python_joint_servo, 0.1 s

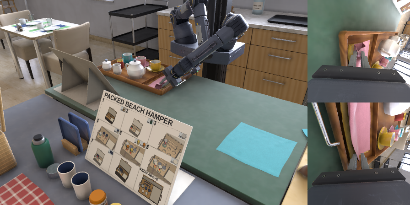R joints -58 80 -12 87 -26 70 72, 327 11 45, 0 -71 -71, 0 -71 71, 12. L joints 21 71 30 83 -7 34 -3, 535 11 45, 0 -71 -71, -1 -71 71, 12. Torso joints 575. Base. Camera 1591 838 711, -65 -56 -51, -63 77 -3
right.servo_j([-1.016, 1.404, -0.211, 1.521, -0.446, 1.226, 1.262])
right.gripper.move(0.012)
left.servo_j([0.358, 1.231, 0.529, 1.443, -0.119, 0.586, -0.055])
left.gripper.move(0.012)
torso.move(0.575)
base.move(0.000, 0.000, 0.000)

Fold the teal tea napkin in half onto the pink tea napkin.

right.servo_j([-1.025, 1.396, -0.205, 1.500, -0.437, 1.257, 1.256])
left.servo_j([0.372, 1.205, 0.535, 1.455, -0.115, 0.602, -0.057])
